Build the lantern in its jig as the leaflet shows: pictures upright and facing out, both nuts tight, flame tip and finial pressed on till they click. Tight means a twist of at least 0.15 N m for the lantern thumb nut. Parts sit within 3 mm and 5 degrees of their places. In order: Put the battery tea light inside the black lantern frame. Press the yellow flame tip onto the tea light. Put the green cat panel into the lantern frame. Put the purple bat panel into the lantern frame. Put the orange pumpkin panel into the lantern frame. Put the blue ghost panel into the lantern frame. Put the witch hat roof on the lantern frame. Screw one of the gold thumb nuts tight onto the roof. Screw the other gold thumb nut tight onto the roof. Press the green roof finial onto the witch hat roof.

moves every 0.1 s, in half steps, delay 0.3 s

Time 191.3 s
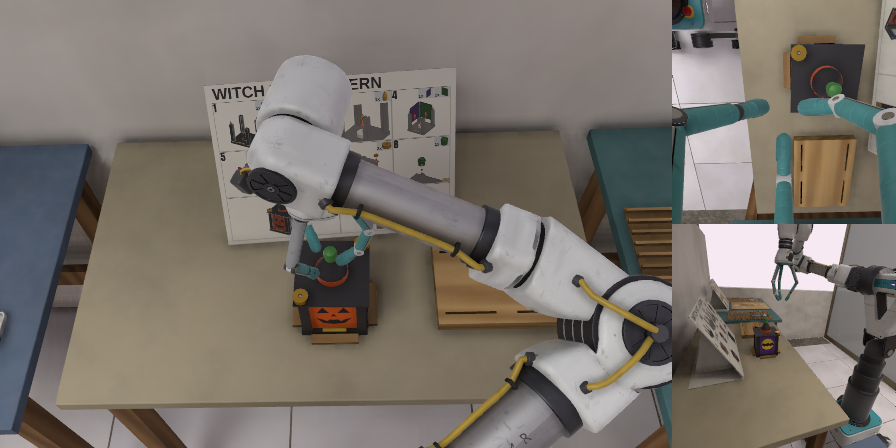C557 R491692361500600500552500586031t500478699i519511699m481511699e564647313

hold
hold
hold
hold
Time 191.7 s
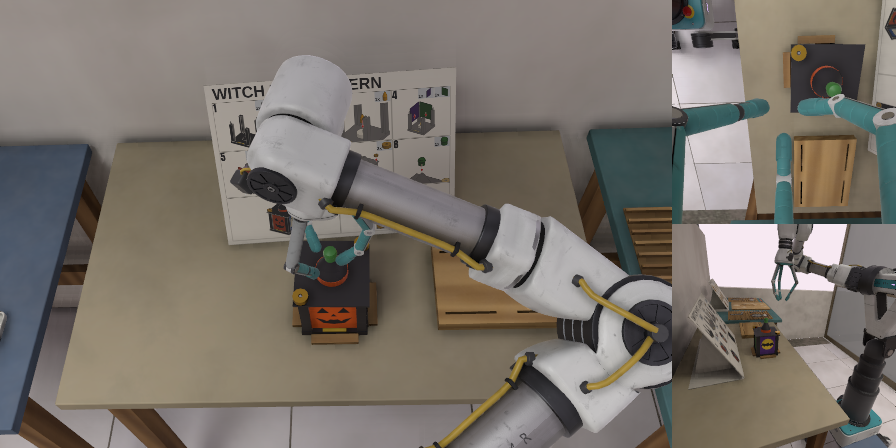C557 R491692361500600500552500586031t500478699i519511699m481511699e564647313

done
